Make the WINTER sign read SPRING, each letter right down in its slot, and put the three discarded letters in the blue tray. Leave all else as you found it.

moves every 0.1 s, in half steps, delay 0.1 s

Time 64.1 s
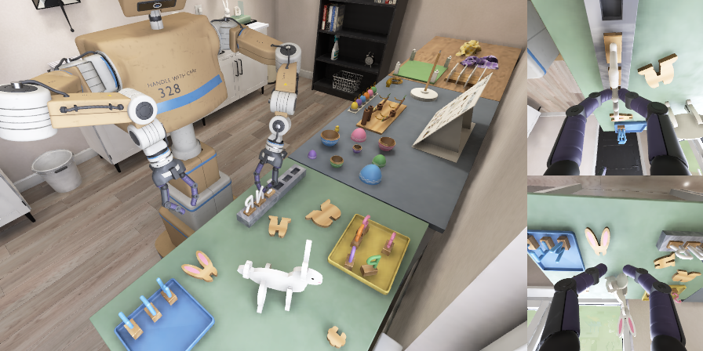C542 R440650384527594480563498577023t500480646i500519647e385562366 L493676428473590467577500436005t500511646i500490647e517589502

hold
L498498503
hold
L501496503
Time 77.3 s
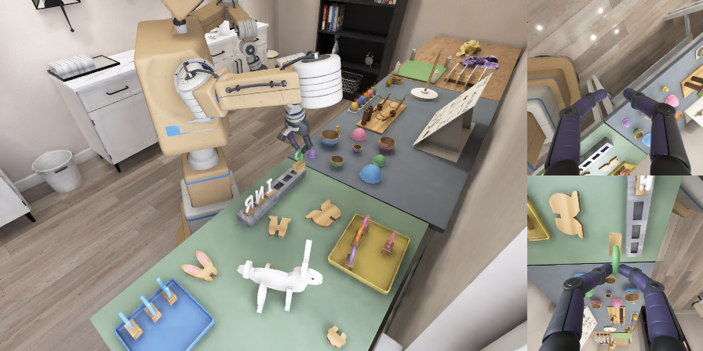C542 R524646451518597519427501568006t500489646i500511647e526558394 L498650565533594509589466529023t500520646i500480647e456564603

R465540551502490500500i500492497
R484558522i500491497
R492578506i500491496
R498576498t500506497
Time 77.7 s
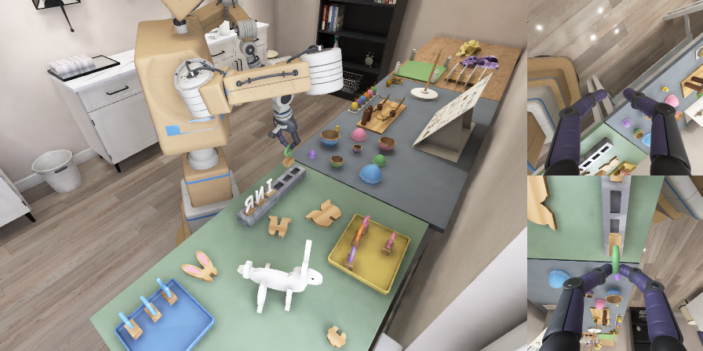C542 R518656461517596520423501564006t500489646i500511647e530568406 L498650565533594509589466529023t500520646i500480647e455564603

R498558496
R498532496
R498512498
hold
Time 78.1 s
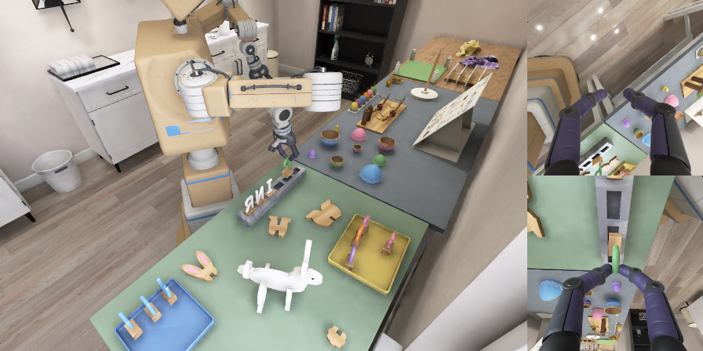C542 R518667461517596520423500564005t500489646i500511647e530575406 L498650565533594509589466529023t500520646i500480647e455564603

Rt500504499i500493498
hold
hold
hold
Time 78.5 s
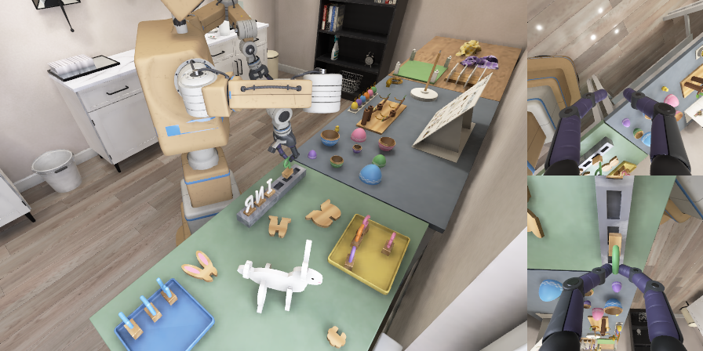C542 R518667461517596520423500564006t500489647i500511647e530575405 L498650565533594509589466529023t500520646i500480647e455564603

R498498498
R498498496
hold
hold
R498498498
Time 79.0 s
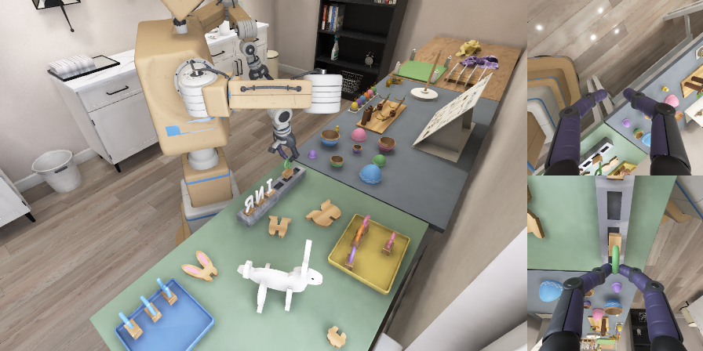C542 R518667460517596520423500564006t500489647i500511647e530576405 L498650565533594509589466529023t500520646i500480647e455564603

hold
hold
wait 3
R500500494498498506500
R502502488498496510500
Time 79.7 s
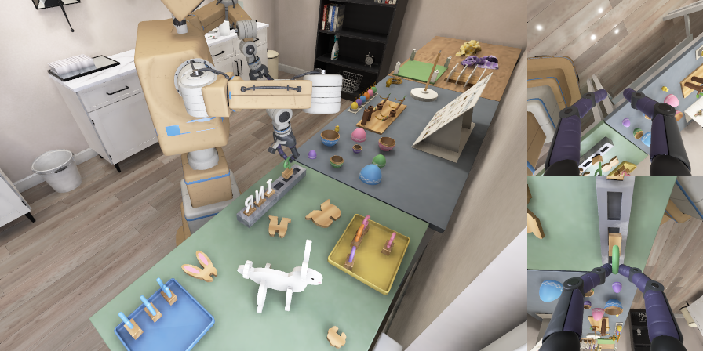C542 R518667460517596520423500564006t500489647i500511647e530576404 L498650565533594509589466529023t500520646i500480647e455564603

R502504490
R500504494
R498506498
R498506500
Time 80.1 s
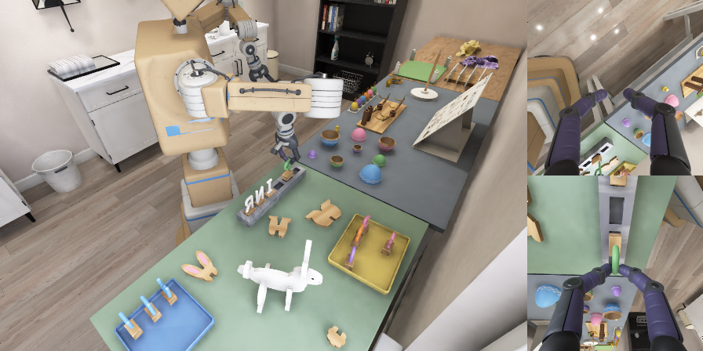C542 R519669459513597520422497562006t500489647i500511647e530577401 L498650565533594509589466529023t500520646i500480647e455564603

R496504496
R494500492
R494500492
R496500496
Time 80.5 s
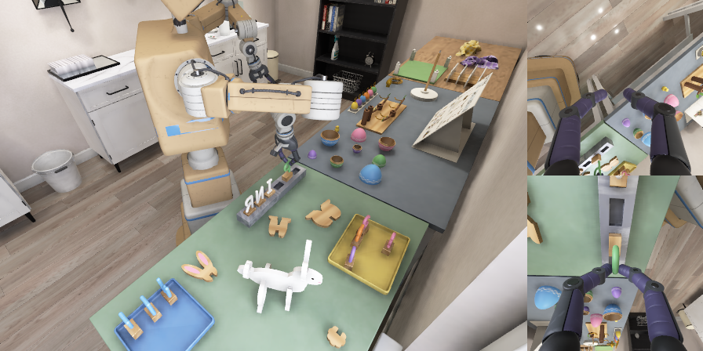C542 R518670458513597520422497563006t500489647i500511647e530578401 L498650565533594509589466529023t500520646i500480647e455564603

R498504502498500502500
R502504504496500504500
R500502504
hold
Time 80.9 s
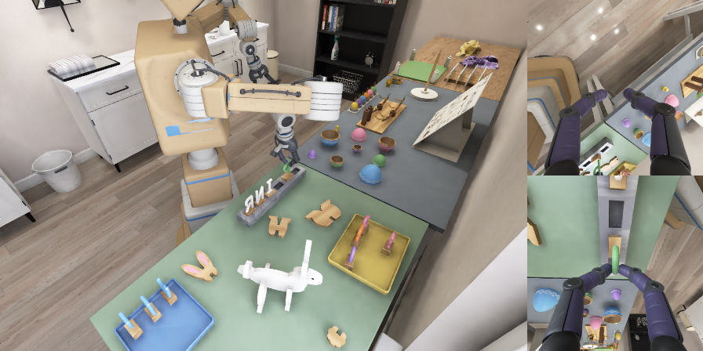C542 R518671458511598518422497563006t500489647i500511647e530578402 L498650565533594509589466529023t500520646i500480647e455564603

hold
R498498498
hold
hold
R504500502494500504500
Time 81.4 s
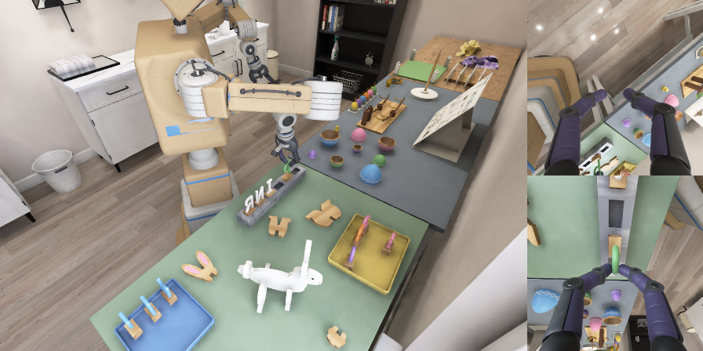C542 R518671459511598518422497563006t500489647i500511647e530578402 L498650565533594509589466529023t500520646i500480647e455564603

R508502506490500510500e502488524
R506504508492500508500
R502506506496500506500
R500508502498500502500
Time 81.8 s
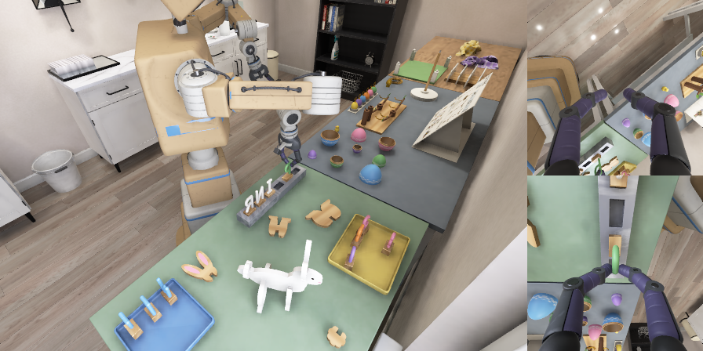C542 R520673460505599513422496563006t500489647i500511647e530577406 L498650565533594509589466529023t500520646i500480647e455564603

R500506500
R498502498
R498500498
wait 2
Rt500502499i500497499
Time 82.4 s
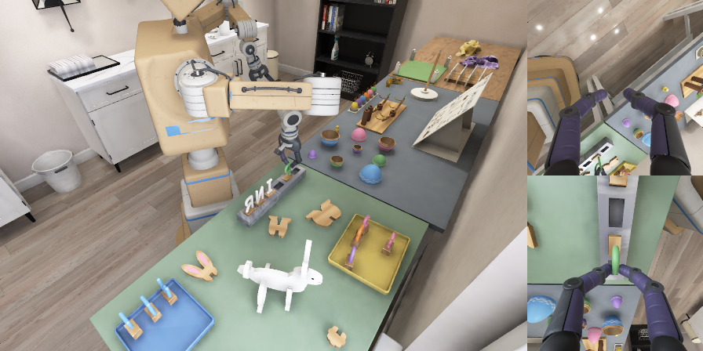C542 R520674460505599513422496563007t500488647i500512648e530578406 L498650565533594509589466529023t500520646i500480647e455564603

Rt500499500i500499500
Rt500498500i500502500
Rt500496500i500504500
Rt500491499i500510499
Ri500508499
Rt500495500
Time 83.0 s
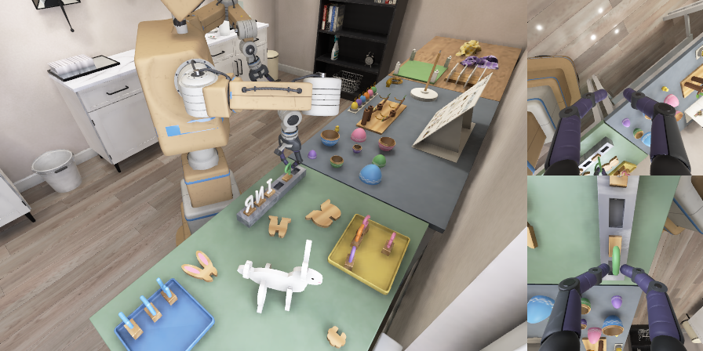C542 R520674460505599513422496563022t500480646i500519647e530578406 L498650565533594509589466529023t500520646i500480647e455564603

Rt500499500i500501500
R498488498
R498474498t500501500
R506462488
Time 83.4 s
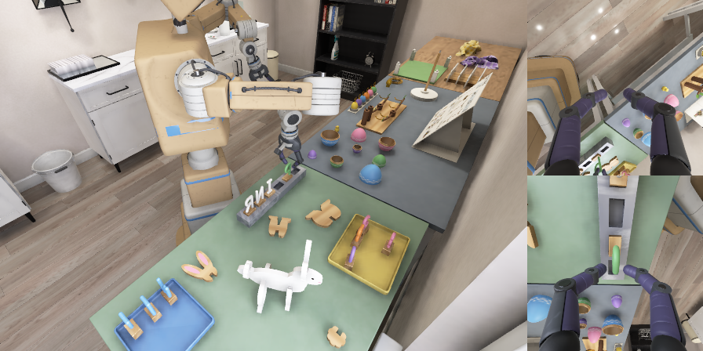C542 R520672460505599513422496563024t500479646i500520647e530577406 L498650565533594509589466529023t500520646i500480647e455564603

R522458472498500502500
R543464447496502502500
R563476423496504502500
R578486405496506502500
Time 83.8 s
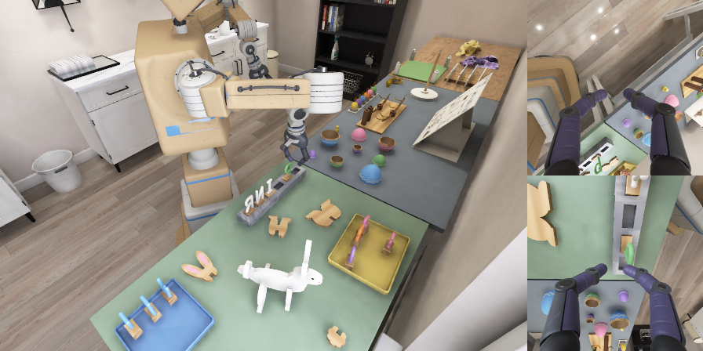C542 R528665450504599511423496564023t500480646i500520647e528571394 L498650565533594509589466529023t500520646i500480647e455564603

R584494399494506502500
R586498395494506502500e477492436
R586498395494506502500e481488458
R584496399492508502500e487492470
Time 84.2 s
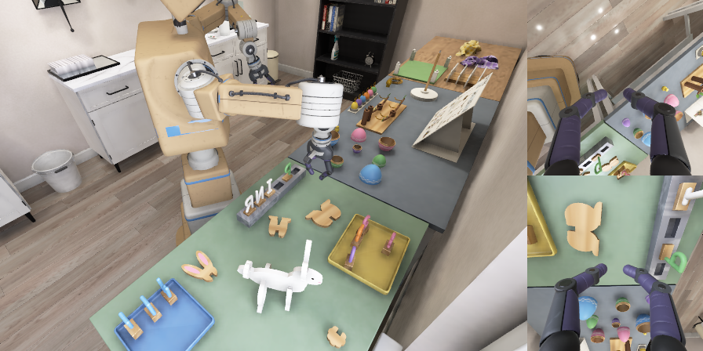C542 R546665428502600507426497567023t500480646i500520647e523570380 L498650565533594509589466529023t500520646i500480647e455564603

R586496397492508502500
R584500397492506502500
R586500397492506500500
R578504407494506498500
